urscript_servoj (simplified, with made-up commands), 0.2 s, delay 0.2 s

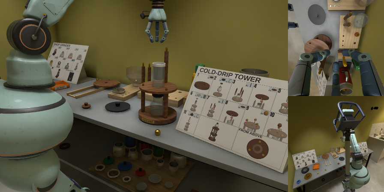R joints 18 31 68 2 73 12, 553 -177 361, 0 0 -100, 87 -50 0, 37, tips 0 -26 147, 23 14 146, -23 13 146. Torso joints 280. Base. Camera -472 -760 473, 79 51 -34, 54 -84 0
servoj([0.3130, 0.5451, 1.1914, 0.0405, 1.2823, 0.2034])
rq_move(188)
set_thumb([0.000, -0.026, 0.147])
set_index([0.023, 0.014, 0.146])
set_middle([-0.023, 0.013, 0.146])
set_torso([0.280])
set_base([0.000, 0.000, 0.0000])

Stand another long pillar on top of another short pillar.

servoj([0.2147, 0.6423, 1.1182, 0.0318, 1.2522, 0.3017])
rq_move(189)
set_thumb([0.000, -0.027, 0.146])
set_middle([-0.023, 0.013, 0.147])
